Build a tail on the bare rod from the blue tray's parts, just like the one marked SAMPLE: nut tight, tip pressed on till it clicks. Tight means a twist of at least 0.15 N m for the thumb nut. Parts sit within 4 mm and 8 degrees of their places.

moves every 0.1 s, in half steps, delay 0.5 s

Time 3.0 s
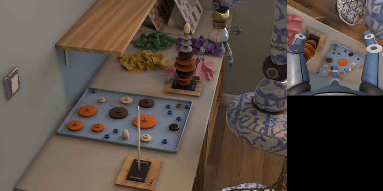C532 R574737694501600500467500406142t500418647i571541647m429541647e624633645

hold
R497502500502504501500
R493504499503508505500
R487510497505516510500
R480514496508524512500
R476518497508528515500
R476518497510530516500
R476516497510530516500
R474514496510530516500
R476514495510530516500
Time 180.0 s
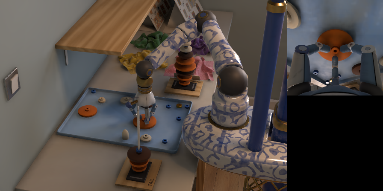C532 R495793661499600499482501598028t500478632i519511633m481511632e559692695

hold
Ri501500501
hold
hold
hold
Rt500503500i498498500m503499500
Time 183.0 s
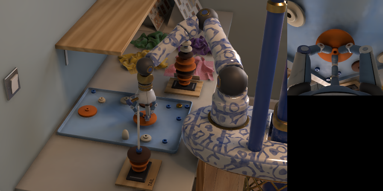C532 R496789661499600499482500598017t500482632i515509632m488506632e560689694

R506466484e507484495
R508444473e511468488
R506428463e509456481
R507422453t500505497i493496496e507456480
R507422450t500506497i492495495m508497495e503456479
R504424447t500506496i491494494m509497494e499460477
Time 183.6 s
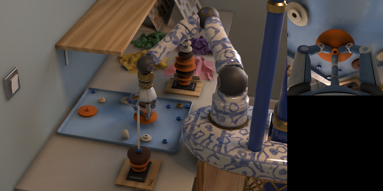C532 R496786660499600499482500598017t500482632i515509632m488506632e562687694

R498424448t500507496i490494494m510496494e493462475
R493426444e486464474
R492426442e481466473
R489426443e480468472
R488424441e477468469
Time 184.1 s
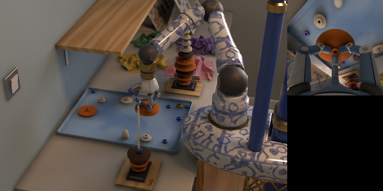C532 R498768650499600500482500598016t500483632i515509632m488506632e564676689

R489424437e475468468
R493428435e475468465
R494430434e476470463
R493430435e476470460
R493430438e477472459
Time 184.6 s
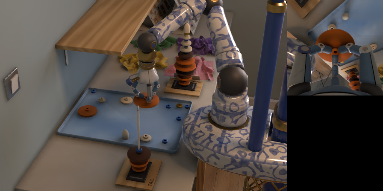C532 R497749636499600500482500598016t500483632i515509632m489506632e561667682

R492428440e479472457
R490430438e476472455
R492436437e476472452
R491450431e473474449
R491464425e471478445
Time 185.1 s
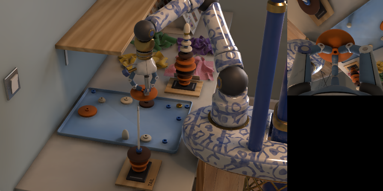C532 R495728617499600500482500598016t500483632i515509632m489506632e554656670

R489478419e465482440
R487486414t500505497i491496495m508497495e462486437
R486496419i493496496m507498496e464490441
R488506431i491496495m508497495e468494451
R493522457t500506496i490495494m509497494e477500472
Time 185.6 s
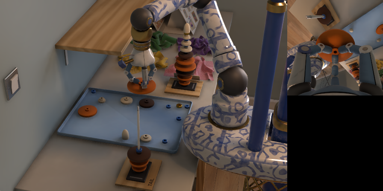C532 R493713602499600500482500598016t500483632i515509632m489506632e549650660

R495530482e487504491
R498522496e493504502
Rm510496493
Rt500504498i493496496m507498496
hold
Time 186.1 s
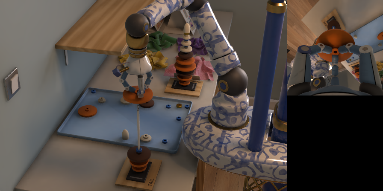C532 R490711580500600500482500598016t500483632i515509632m489506632e538647643

R500500503
R503502505
R506504505
R505506504
R502506501
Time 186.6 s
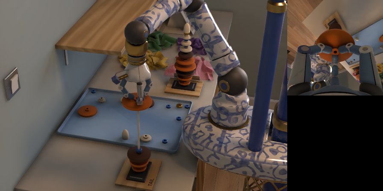C532 R489714579499600500482500598016t500483632i515509632m489506632e537648643

hold
hold
hold
R502500501m506497496
hold
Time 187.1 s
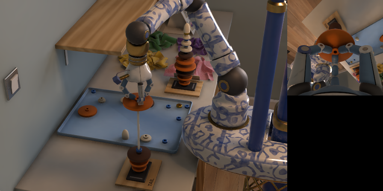C532 R490715580499600499482500598016t500483632i515509632m489506632e538647644

hold
R501502498
R501504498
R500506500
R500508500
R500510500
R500510500
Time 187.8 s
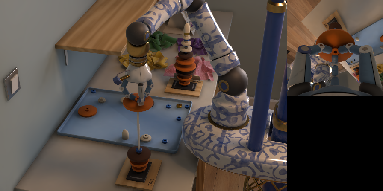C532 R490716580499600499482500598016t500483632i515509632m488506632e538647644

R499510502
R500512500
R500512500
R500510500
R500510500
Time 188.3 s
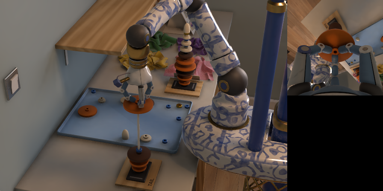C532 R490718580499600499482500598016t500483632i515509632m488506632e538648644

R500510500
R500512500
R502512501
R500510500
R500510500
